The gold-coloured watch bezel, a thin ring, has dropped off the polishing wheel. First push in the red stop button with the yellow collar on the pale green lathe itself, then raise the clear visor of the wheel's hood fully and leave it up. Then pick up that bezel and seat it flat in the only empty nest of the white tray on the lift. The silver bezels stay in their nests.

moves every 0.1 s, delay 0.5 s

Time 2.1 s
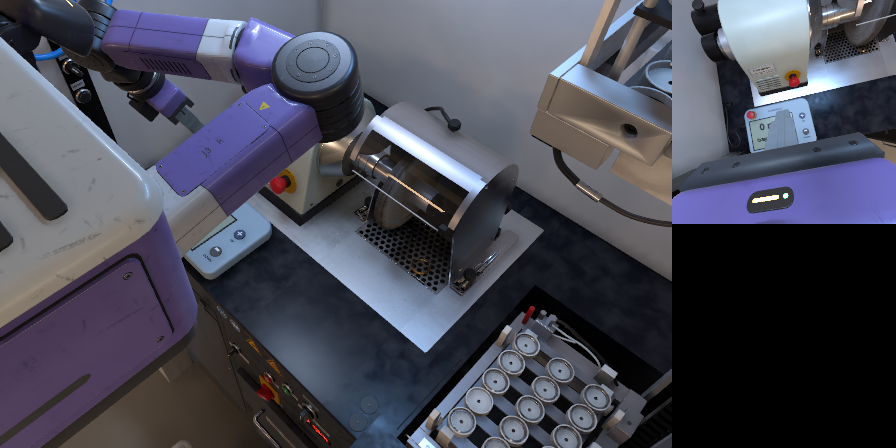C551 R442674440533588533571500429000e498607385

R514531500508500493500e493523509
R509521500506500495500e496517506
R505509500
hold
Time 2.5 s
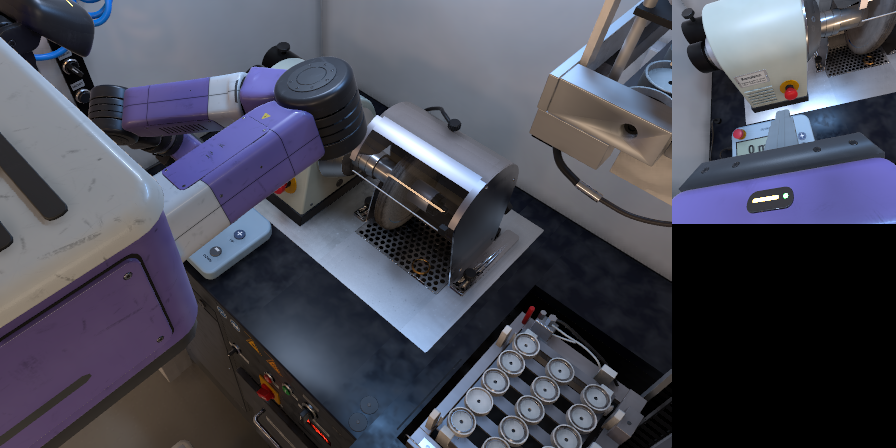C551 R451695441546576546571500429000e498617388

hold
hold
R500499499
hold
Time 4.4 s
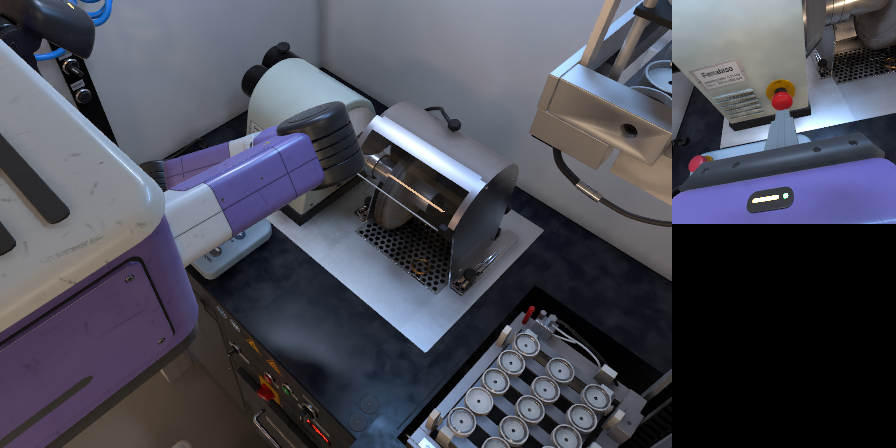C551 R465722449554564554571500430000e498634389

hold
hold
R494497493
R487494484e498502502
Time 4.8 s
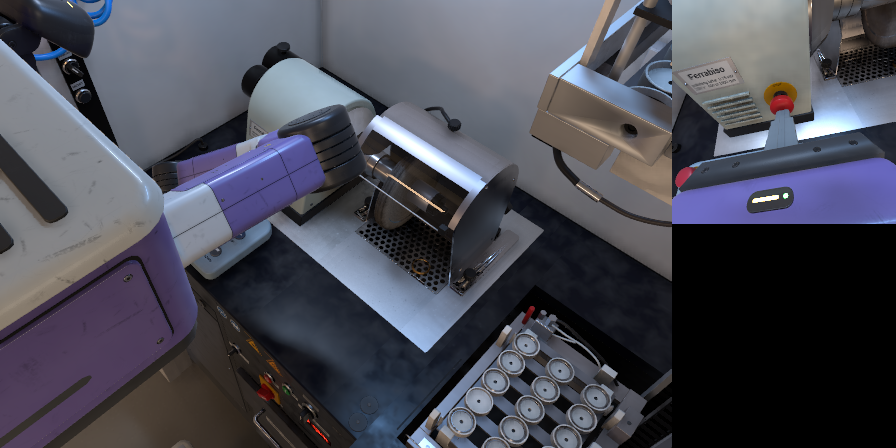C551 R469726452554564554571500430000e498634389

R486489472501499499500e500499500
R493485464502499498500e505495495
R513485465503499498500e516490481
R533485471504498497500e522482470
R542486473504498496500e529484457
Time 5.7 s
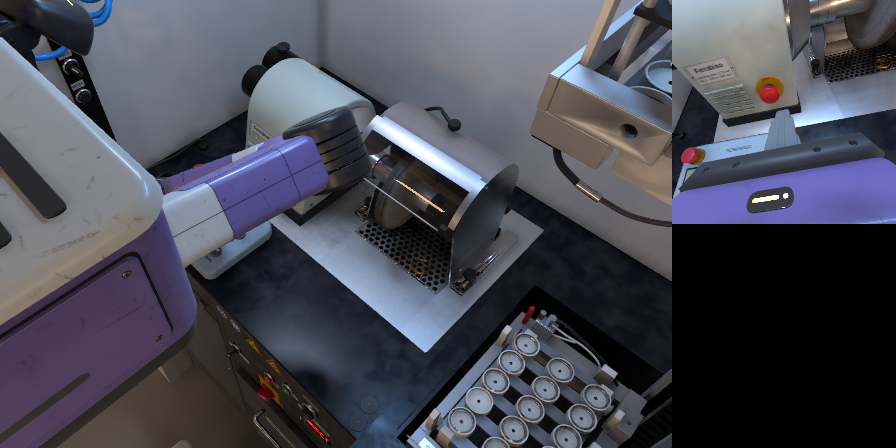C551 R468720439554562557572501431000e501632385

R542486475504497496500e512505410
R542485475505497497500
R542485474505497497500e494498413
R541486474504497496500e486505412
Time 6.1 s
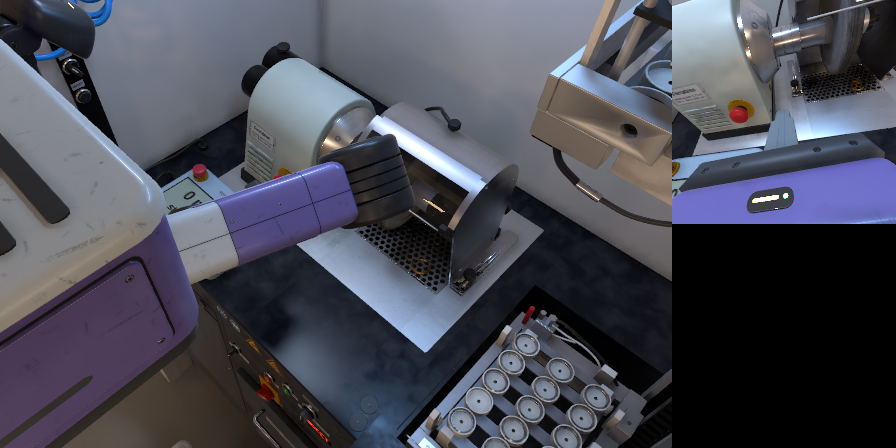C551 R486715427555556563575501434000e515628360

R542486474505497496500
R541486476505497497500
R538487477504498497500e482483457
R529490482503498497500e486488471
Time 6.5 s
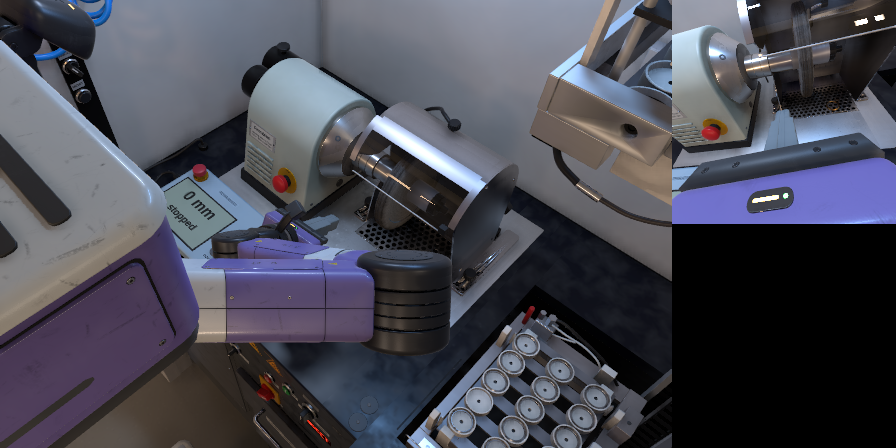C551 R505709416555549568578501437000e521629322

R519492488
R510495494
R503498498
hold
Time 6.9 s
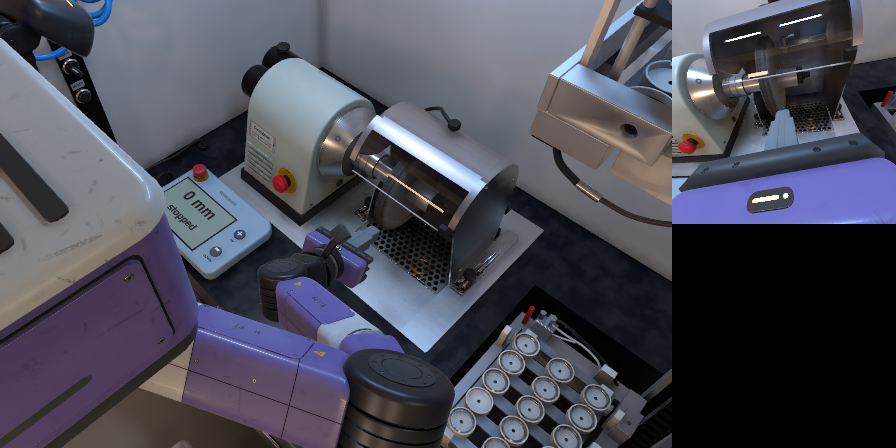C551 R524703405554541573580500440000e514626291

hold
R499499500
hold
R498499501
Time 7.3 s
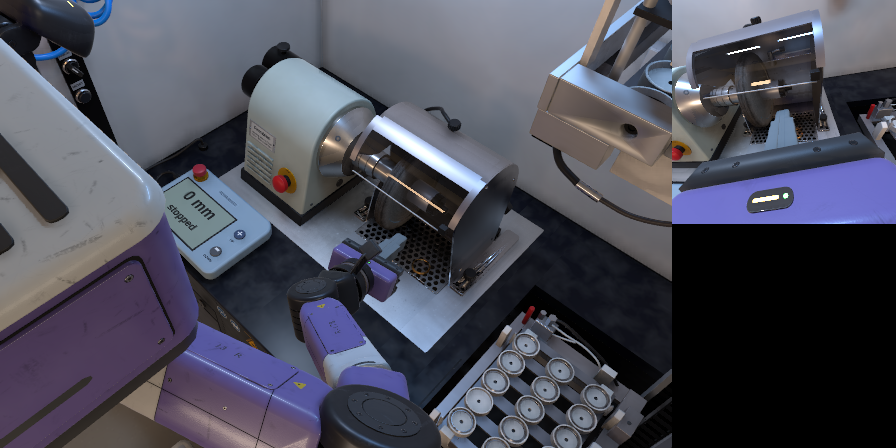C551 R533700399554538575581500442000e509622282

hold
R499499501
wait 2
R508498509
R517497518e508499517
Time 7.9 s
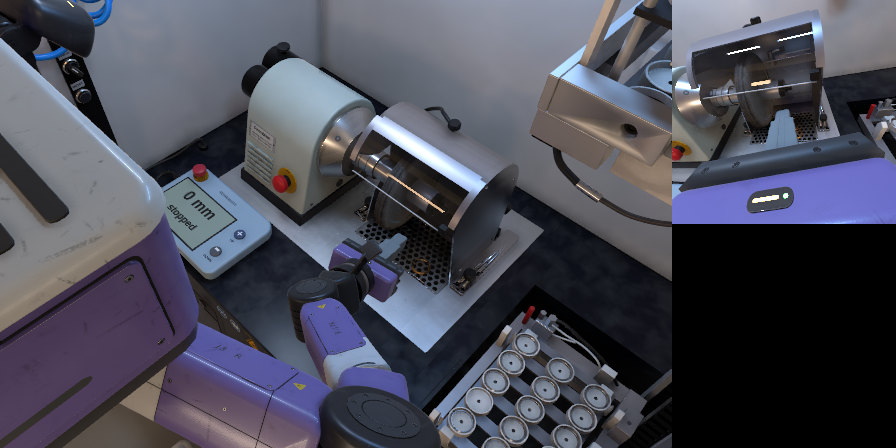C551 R533700399554538575581500442000e509622281

R521497522e509499519
R520494521501500500500e508497519
R510487510501500499500e503491510
R498478499501500498500e497485497
R489469489503500498500e490484483
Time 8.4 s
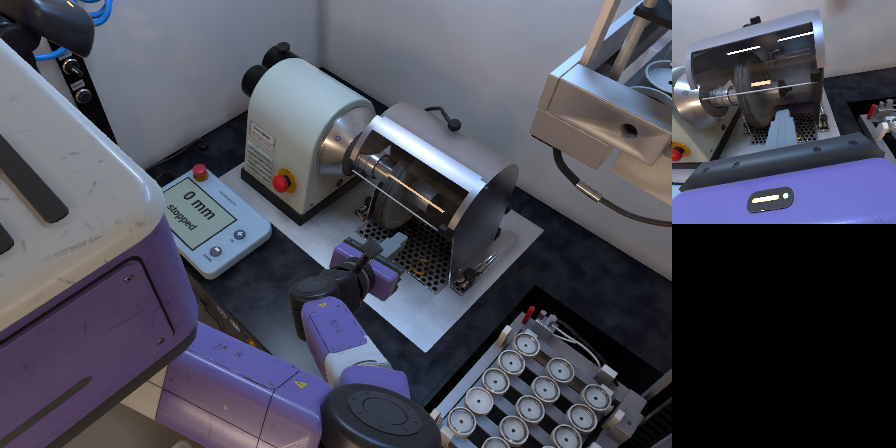C551 R534700401554538575581500442000e510622283

R486458487506500496500e486485476
R490451490507500494500e486480480
R495449496506500495500e486478483
R500449501e485478484
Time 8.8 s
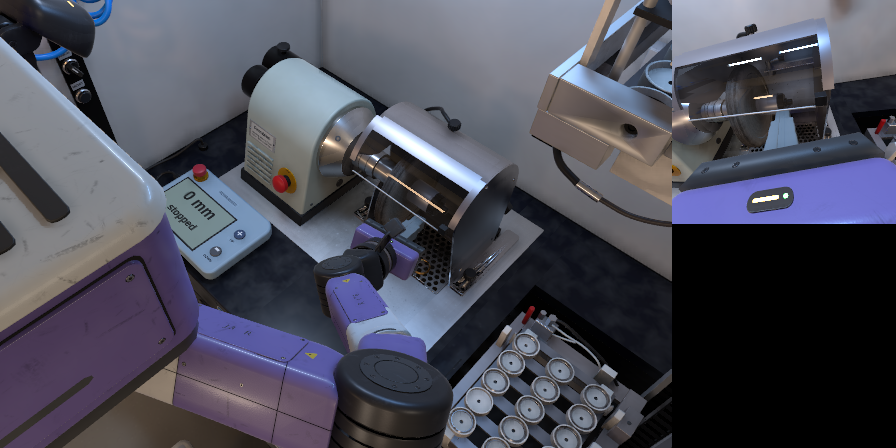C551 R542698409554537576581500442000e513620290

R504450505502500498500e487479489
R510453511e492479497
R513458515e495484500
R513466514e498492501
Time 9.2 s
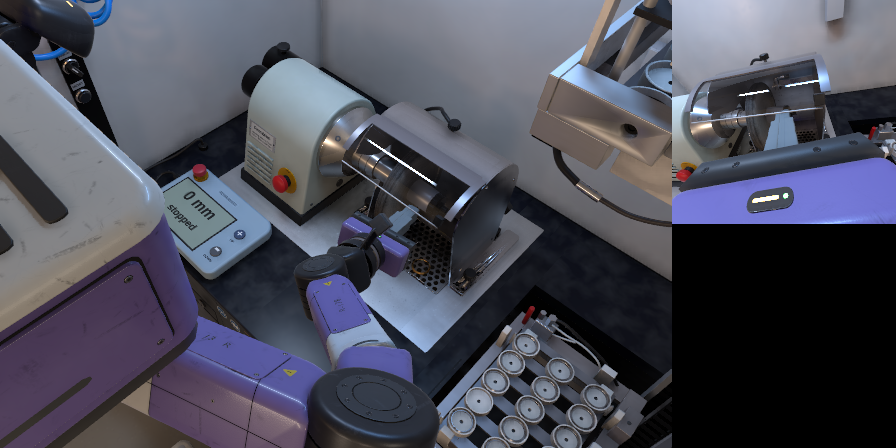C551 R537683403555530578581500442000e508613281

R511474512e500497502
R509480510e502500503
R506486507e501499501
R502490503e500500499
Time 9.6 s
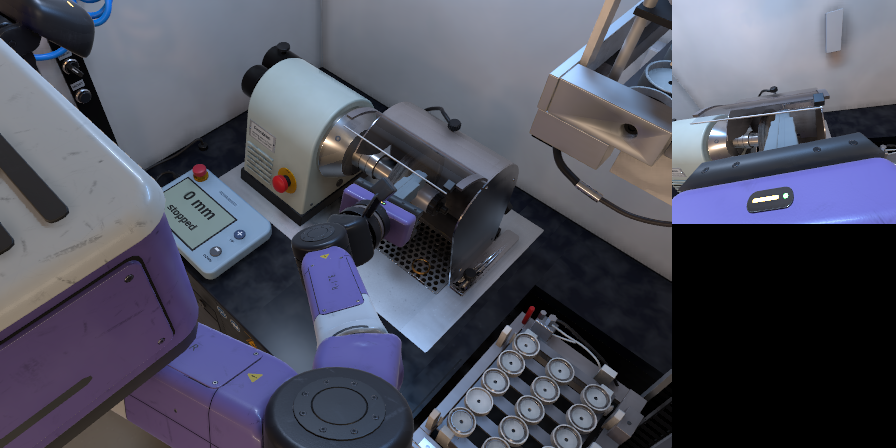C551 R539662405556526578581500442000e502603277

Re500503498
hold
hold
R496506496500501500500
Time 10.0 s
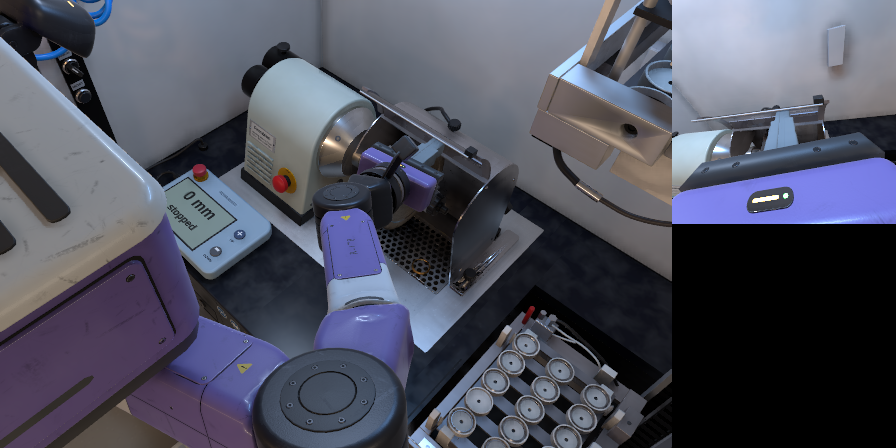C551 R544652411556527578581500442000e502600279

R492519492499501501500
R488535488498502502500
R487544488496503503500e507525499
R488549490495504504500e510521507
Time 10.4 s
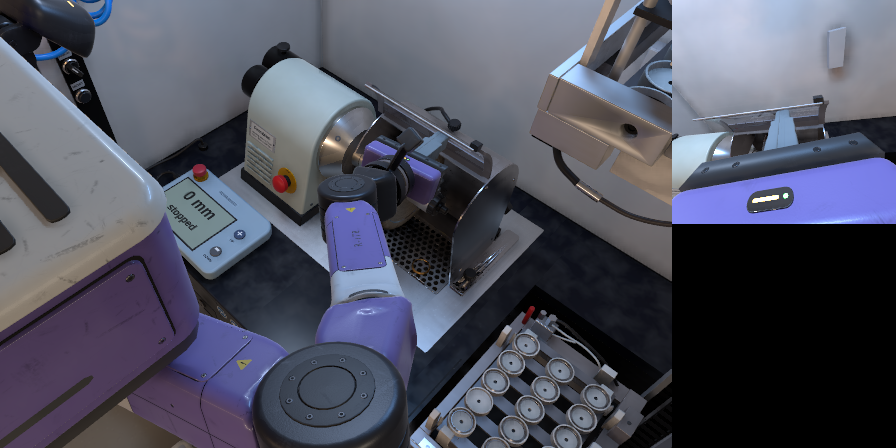C551 R545650412556527578581500442000e502599279

R490551492494504505500e511520509
R491552493493504506500e512521513
R493552494492504507500e512520515
R493552494492504507500e511522516
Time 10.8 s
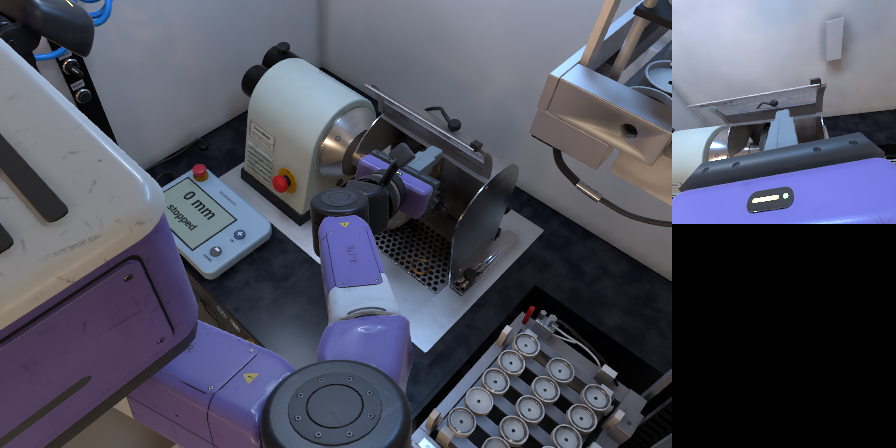C551 R542658409557529577580500440000e503605278

R493552494493504506500e510525517
R495551497493503505500e510525519
R499550501494503505500e510528519
R505549507496503504500e508532518
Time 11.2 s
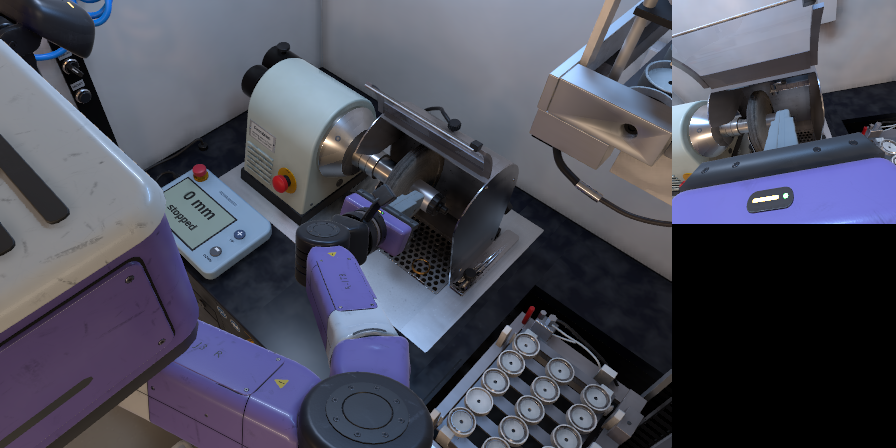C551 R538681405559540570577501436000e508615281

R510547511497502503500e506534520
R513543514e504533521
R515539516e502532520
R513529513e501523516
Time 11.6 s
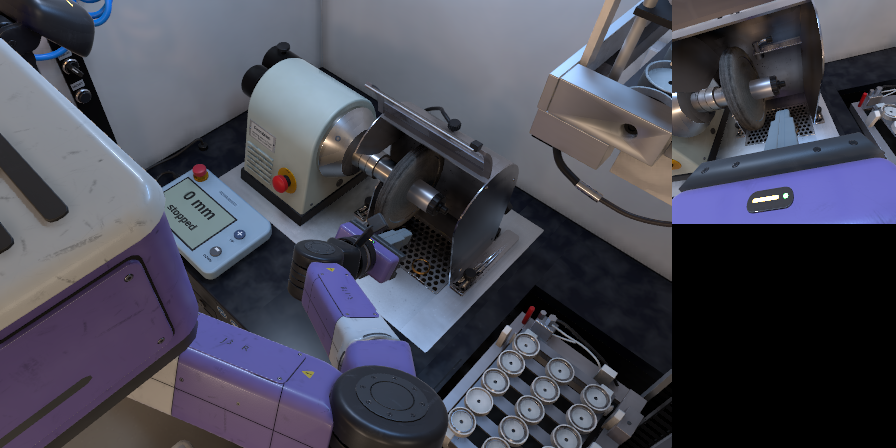C551 R536705403558552562573500432000e513627288

R508519509e500516510
R504508504e500507505
R500501501
hold
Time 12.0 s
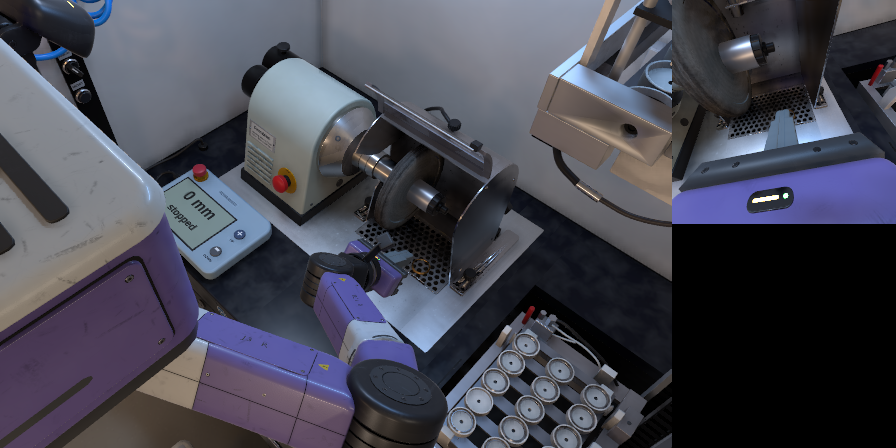C551 R540726407558557558571500430000e515642297

hold
hold
hold
R500498500
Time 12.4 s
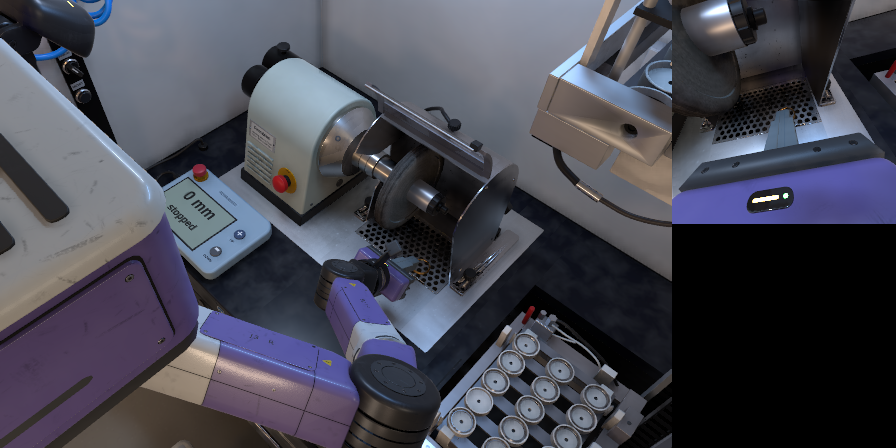C551 R544736412558557558571500430000e515650302

hold
R500498499
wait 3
R505503506
R510508511
R513511514
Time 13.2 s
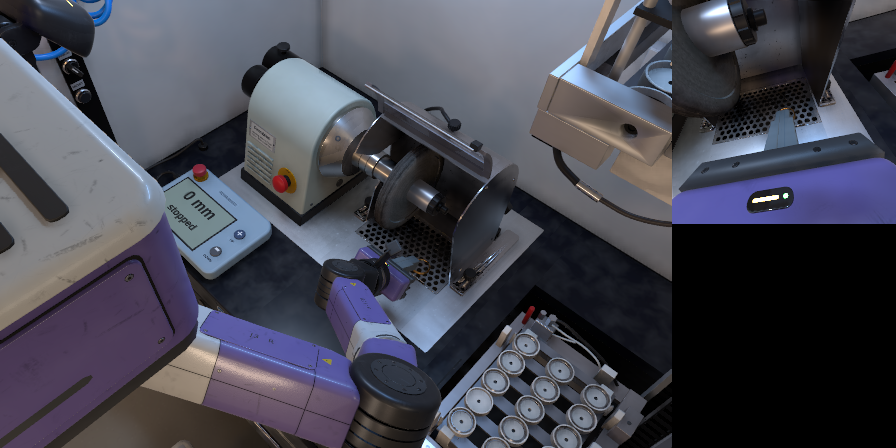C551 R544736412558557558571500430000e515649302

R514512515e502509517
R510512512e501509515
R505510506e500507510
R502509503e499507504
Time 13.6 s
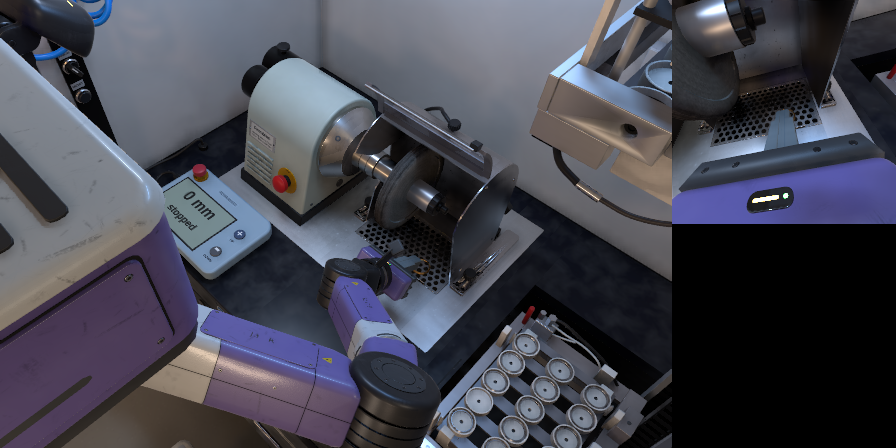C551 R546737413558557558571500430000e516650302

R500508501
R500503500
hold
hold
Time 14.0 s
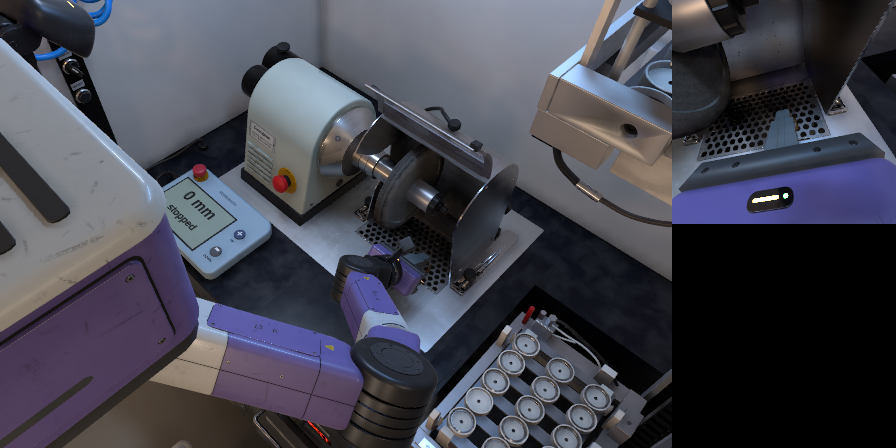C551 R551743419558557558571500430000e516654309

hold
R499499500500500500516
hold
hold
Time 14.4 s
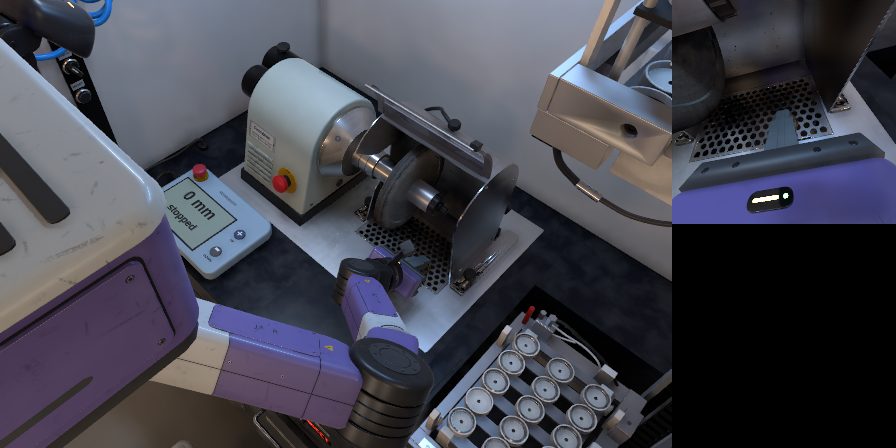C551 R552746419558557558571500430000e516657310

hold
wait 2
R498490497
R495481493
R490477484500502500500e502480486
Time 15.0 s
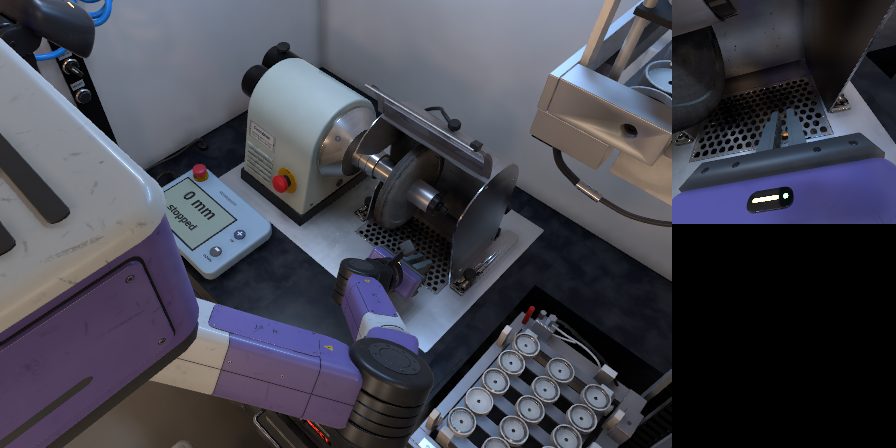C551 R552746419557558558571500430012e516657310

R484476475499503500500e500480480
R481475470499504501500e497482474
R480476468499504501500e496481474
R481477469499504501500
R483479471499504501500
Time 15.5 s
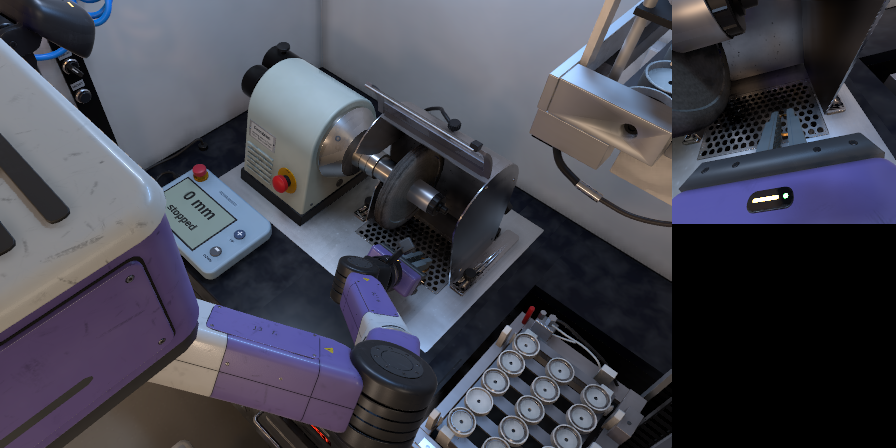C551 R550741417558557558571500429013e516654308

R487483478499503501500
R491489486e497490490
R495494493500501500500e499494495
hold
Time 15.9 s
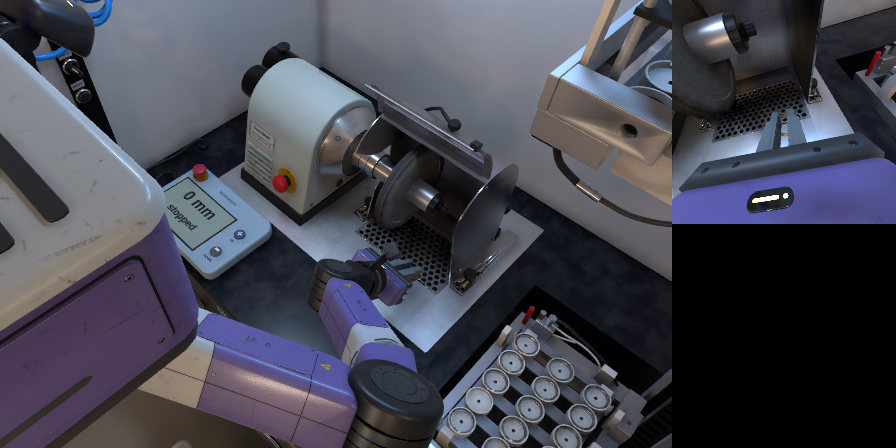C551 R542731404560559554567500425013e515645298

hold
hold
hold
hold
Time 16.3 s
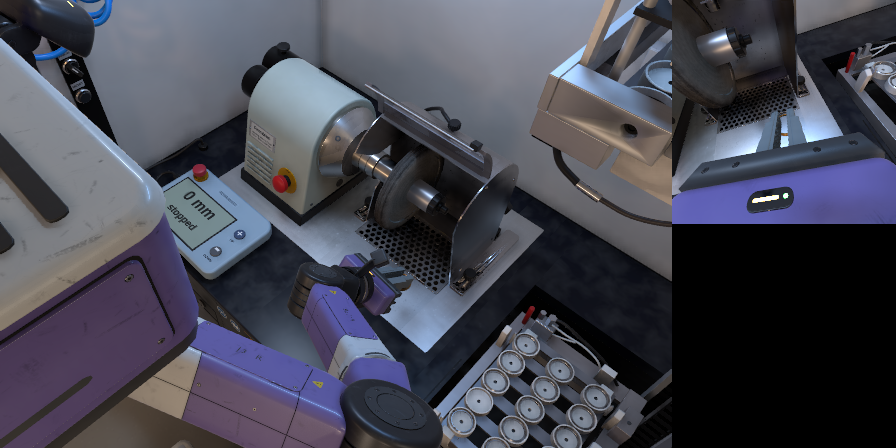C551 R537725395561560551564500423013e513640290

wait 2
R504499491500502500500
R510499480499504500500
R516499468499506501500e491490479
R520498460499507502500e488486476
R523498456499508502500e486485473
R523499456499508502500e486484475
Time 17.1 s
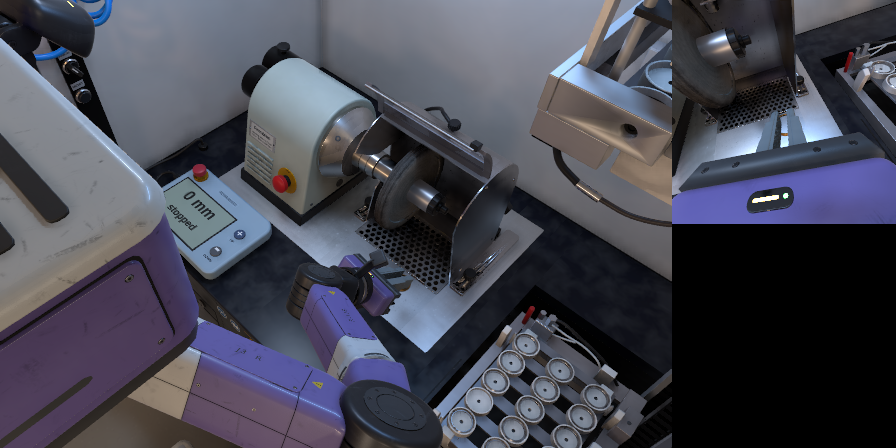C551 R537725395562560551563500423013e513639290

R523498456499508501500e486485477
R523498455499508501500e486485480
R522498455499508502500e486485482
R523498456499508502500e486485482
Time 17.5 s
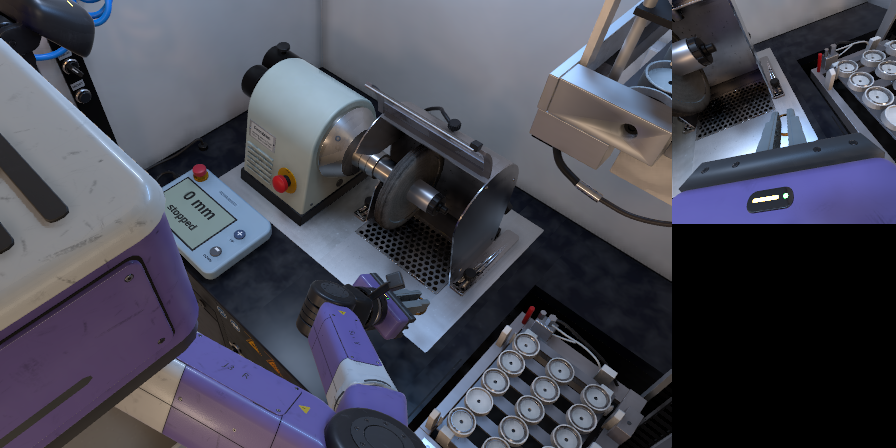C551 R545725380565562544555500417013e509635281

R522499458499508502500e488487486
R520498460499508501500e490487489
R515498469499506501500e492492492
R510499479499504501500e495495495
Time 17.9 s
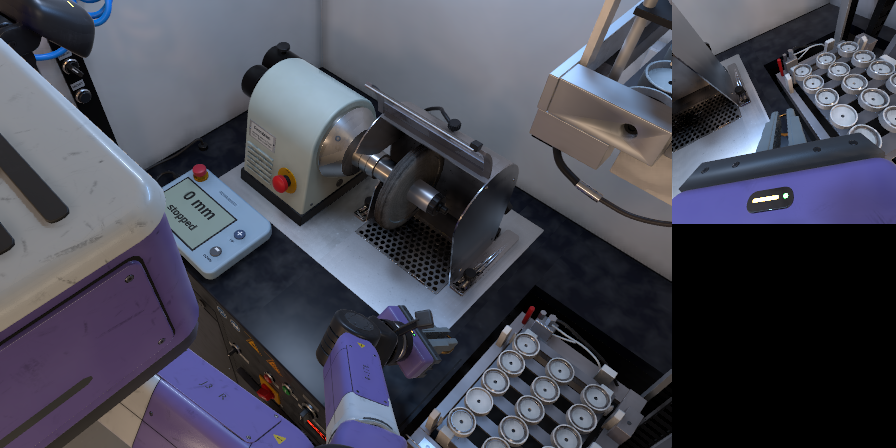C551 R555724360568564535545500411013e503629271

R505498490e498496498
R501498497e499499499
Re500501500
hold
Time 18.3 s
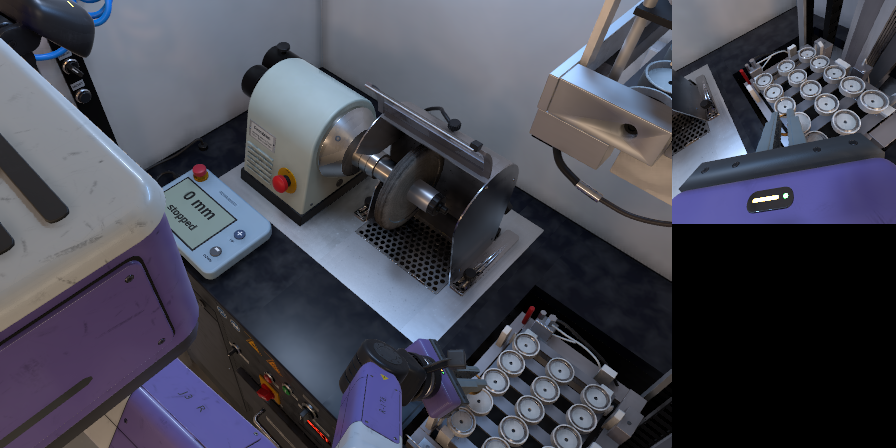C551 R565724342570566526534500406013e497623264

R499500501
R499504503
R499509504
R500512503
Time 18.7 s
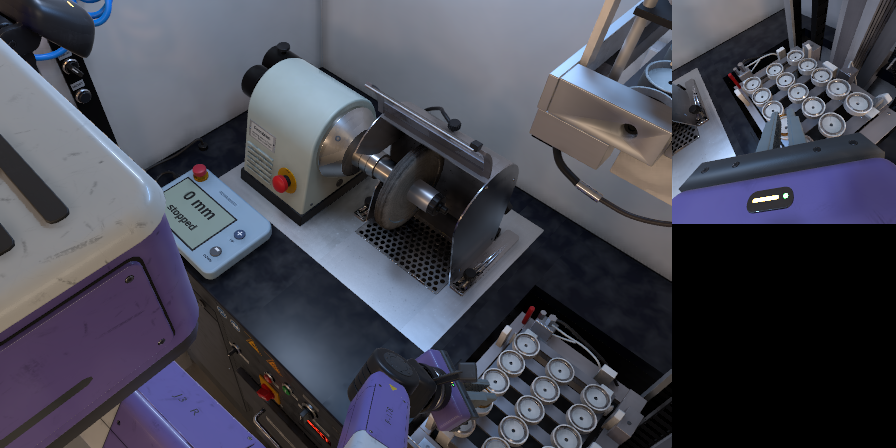C551 R567724338570567524532500405013e496622263

R502512502e504512504
R501509501
R500506501
R501503500
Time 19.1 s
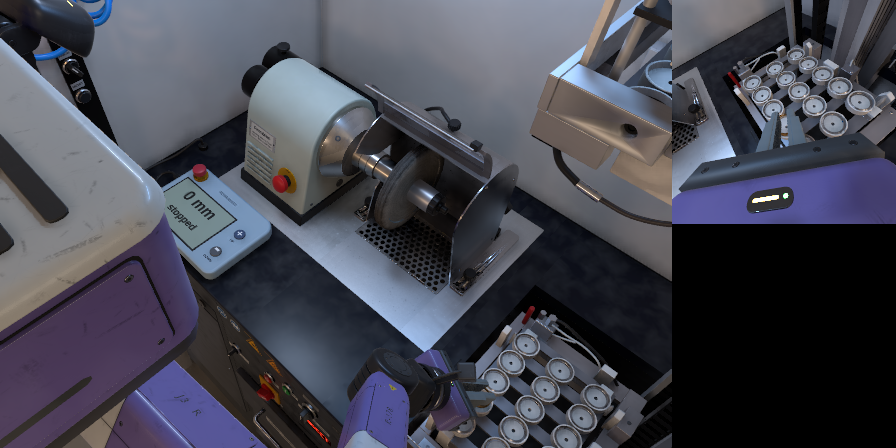C551 R567726339570567524532500405013e496623263

R502501501
R502500501
R502499501500500499500
R500500501501500496500
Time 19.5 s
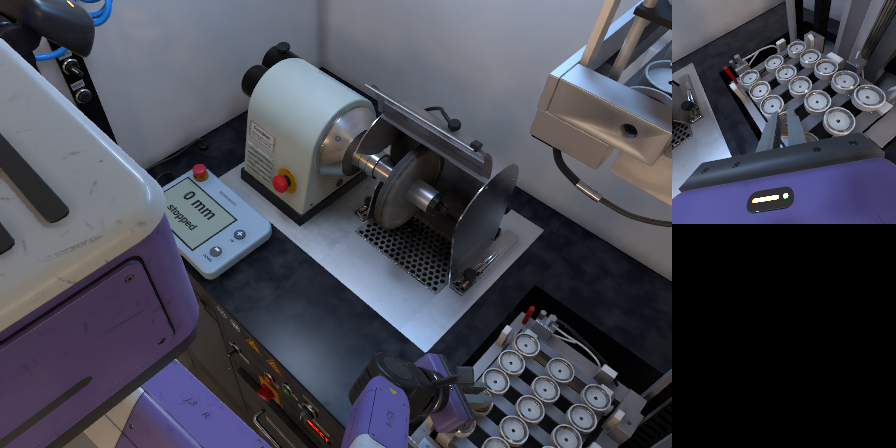C551 R568731339570567524532500405013e497628264

R499501500503500493500
R498501500503500492500
R498501500502500493500
R498500500
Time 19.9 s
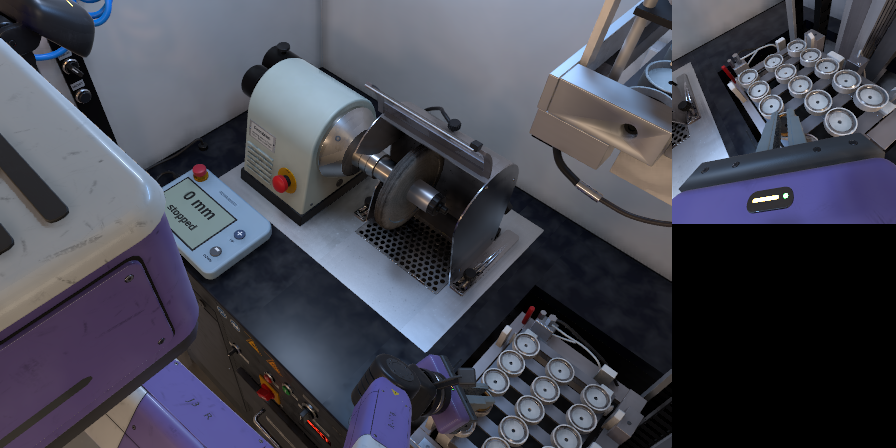C551 R569732340570567524532500405013e498629264

hold
hold
R499499500500500500494
R499499500500500499494
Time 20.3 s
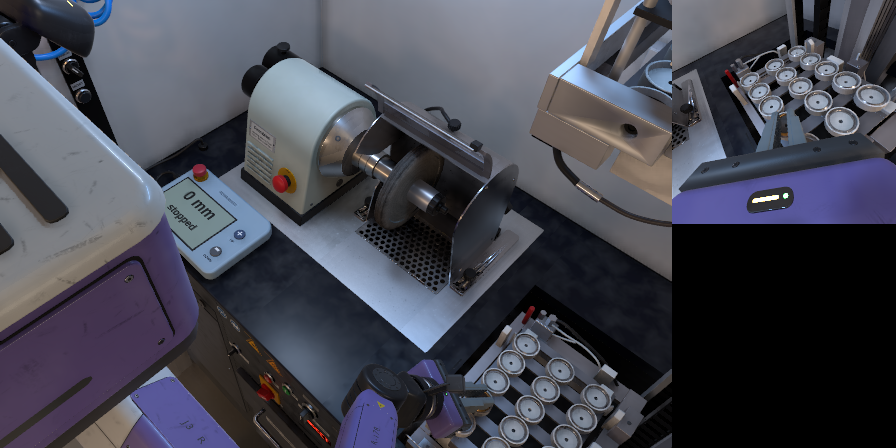C551 R569733340576559526532500405013e493638260

R499499500500500500494
R499498500500500500495
R500498501
hold
hold
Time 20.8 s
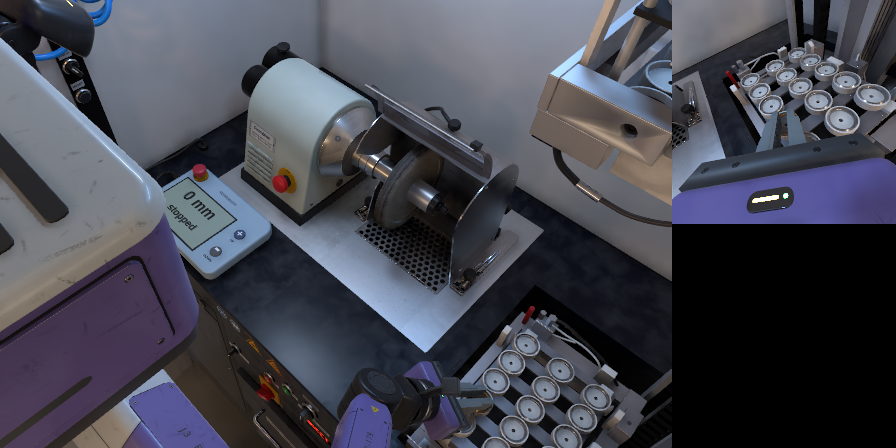C551 R568733340578558526532500405009e492641259

R499499500
hold
hold
hold
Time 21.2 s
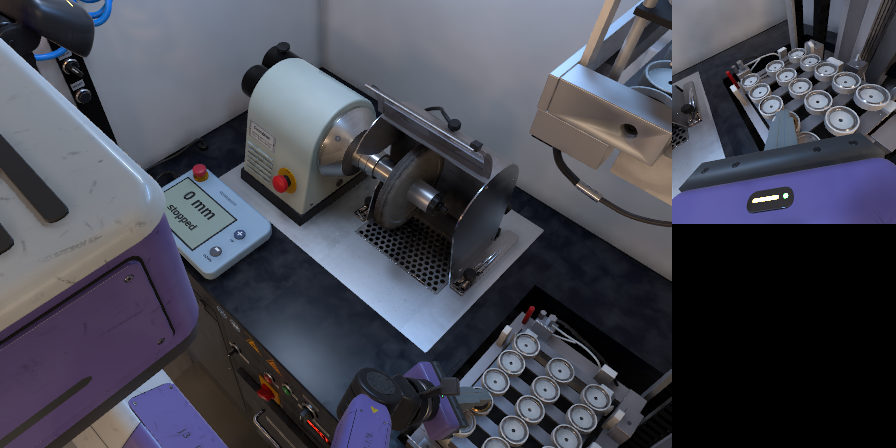C551 R568733340578557526532500405000e492641259

R499491500e502489500
R498483500500500501500
R494478499499500503500
R491476497499500504500
R491479497499500504500
R493485498499500503500
R496492500499500502500
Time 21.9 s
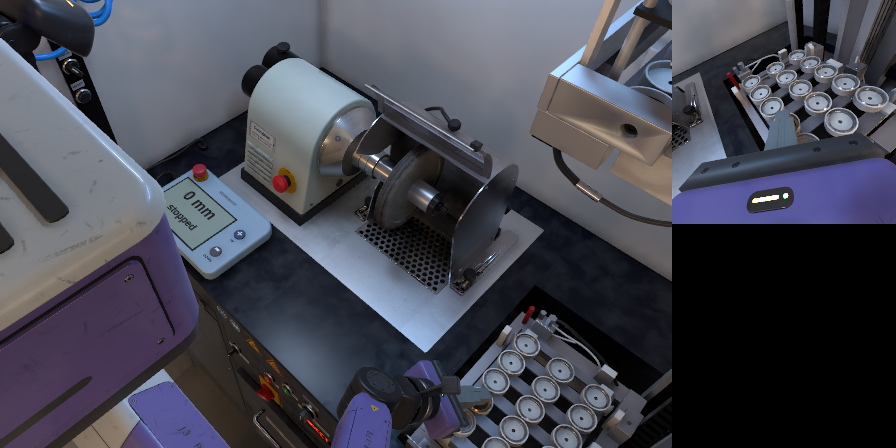C551 R568731339578557526532500405000e492640259

R499497500
hold
hold
R493492498499500501540e500487502
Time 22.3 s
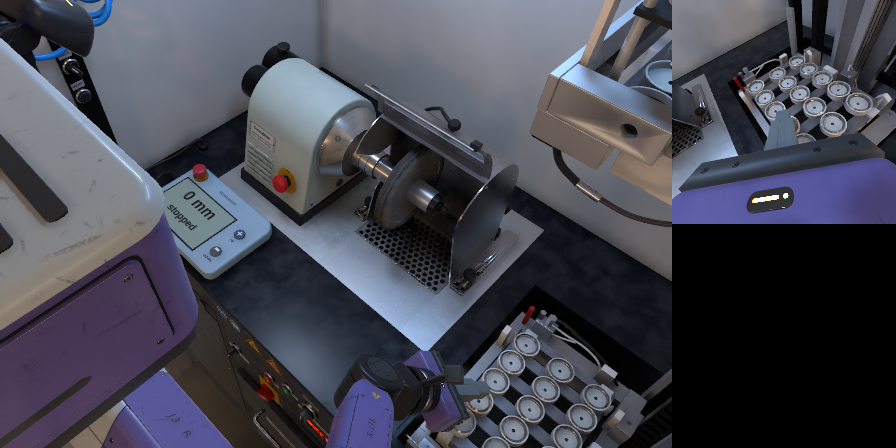C551 R565722338574562525532500405000e492628258

R486484496499500504540e497472501
R479477493498500506540e489468495
R475472491497500507540e483467492
R473470491497500508540e479466491
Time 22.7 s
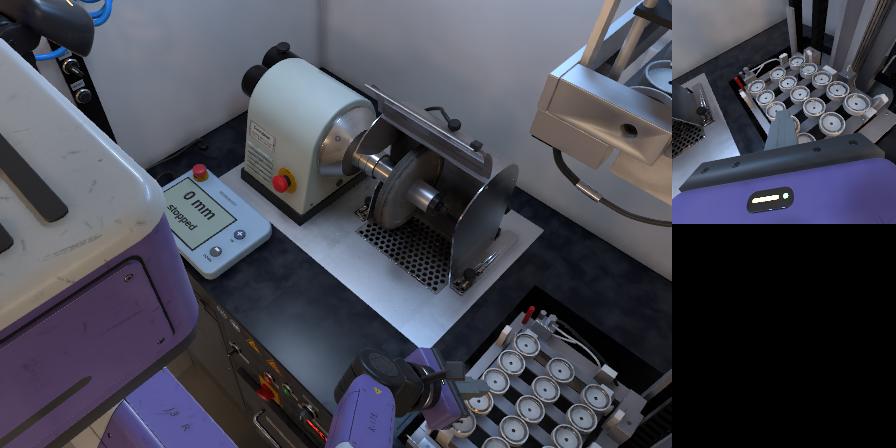C551 R565721338573563525532500405000e492624259

R474471492498500508540e478468492
R479478494498500506533e482478493
R486485496498500504500e487488494
R493492499e494495497
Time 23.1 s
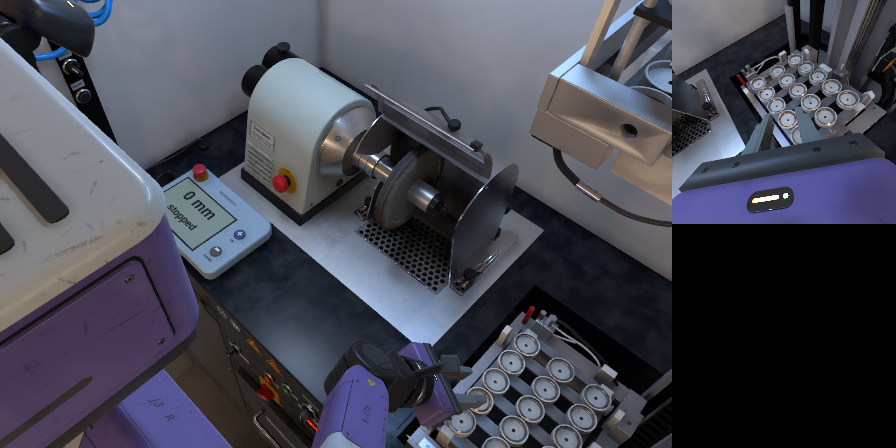C551 R558714336569568523532500405049e490615258

R498497500500500501500e498498499
R500499500
hold
hold
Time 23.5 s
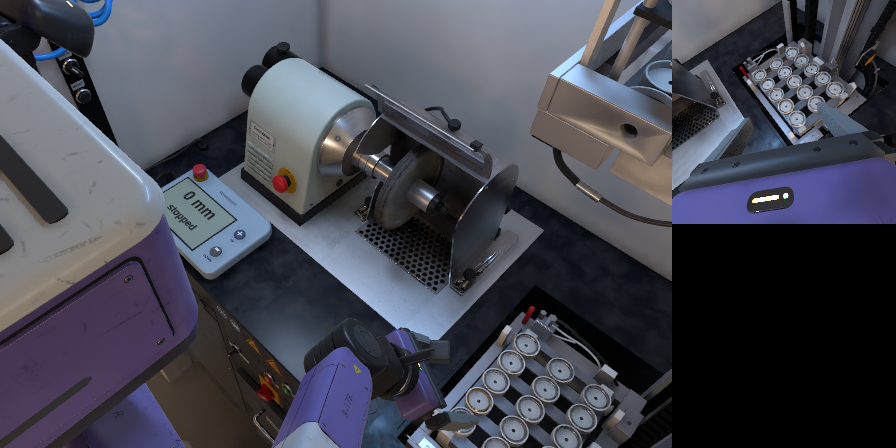C551 R548703333562576520531500405110e481602254

hold
hold
hold
hold
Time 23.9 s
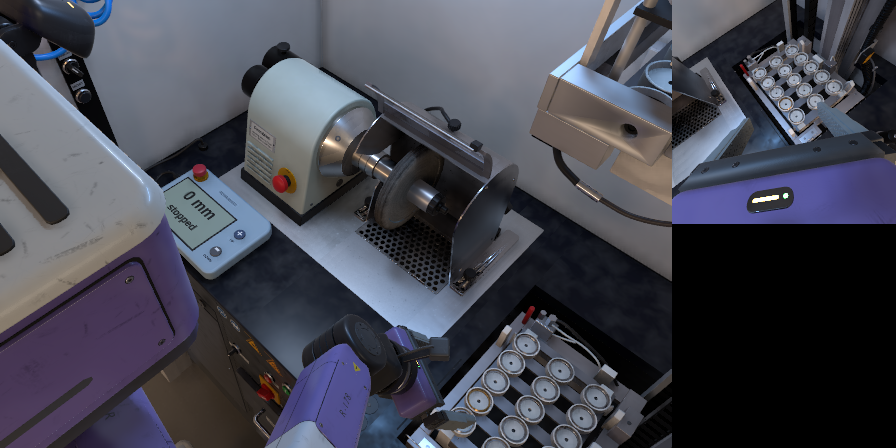C551 R547702333561577520532500405110e480601254

hold
hold
hold
hold
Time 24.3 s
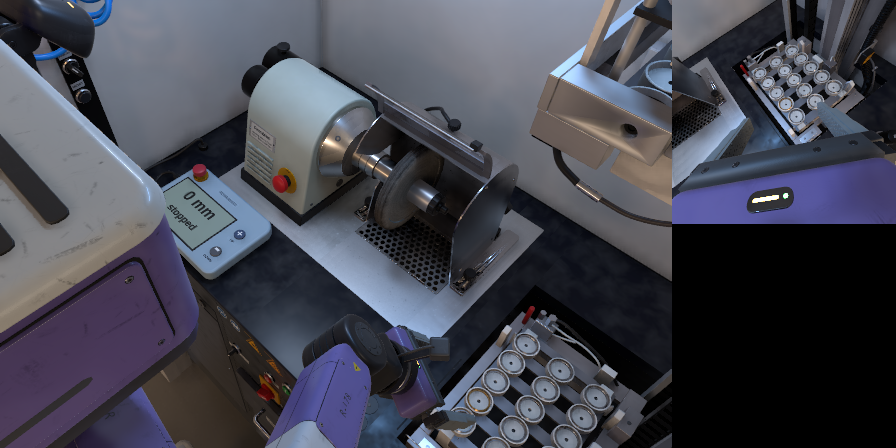C551 R547702333561577520531500405110e480601254

hold
hold
hold
hold
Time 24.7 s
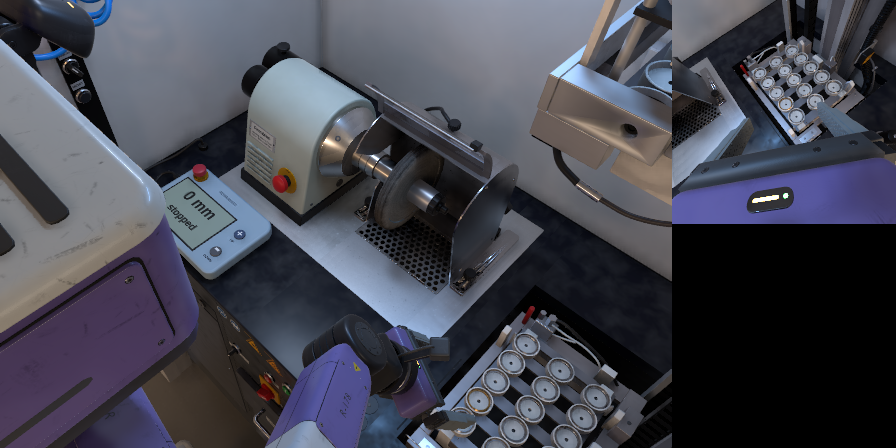C551 R547702332561577520531500405110e480601254

done
